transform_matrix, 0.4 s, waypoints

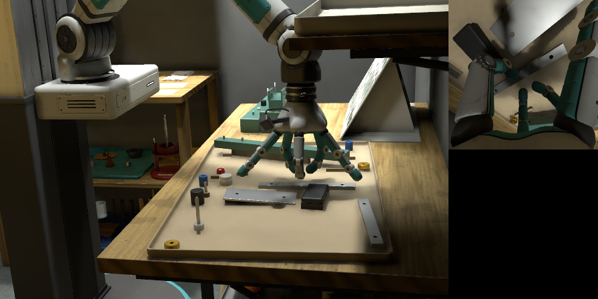R 615 -246 29, 0 -10 -99, -3 99 -10, 32, tips 0 -24 133, 113 -37 129, 14 19 132, -14 19 132, -107 -35 134. Base. Camera 764 -1410 438, -24 93 -29, 97 24 -6
matrix: -1.000 -0.029 0.001 0.615 -0.029 0.994 -0.103 -0.246 0.002 -0.103 -0.995 0.029; gripper: 0.032; thumb: 0.000 -0.024 0.133; index: 0.113 -0.037 0.129; middle: 0.014 0.019 0.132; ring: -0.014 0.019 0.132; little: -0.107 -0.035 0.134
base: 0.000 0.000 0.000

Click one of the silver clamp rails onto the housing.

matrix: -0.998 -0.027 -0.065 0.613 -0.020 0.994 -0.106 -0.249 0.068 -0.104 -0.992 0.008; ring: -0.015 0.019 0.132; little: -0.110 -0.036 0.132
